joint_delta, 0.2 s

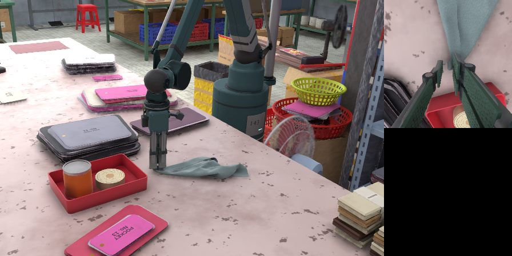R joints 65 36 141 0 90 45, 368 -719 789, 0 0 -100, 94 -35 0, 23. Torso joints 88. Camera 1521 -1387 1515, -74 53 -41, 57 82 3

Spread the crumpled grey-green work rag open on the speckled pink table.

R499480478500500501513
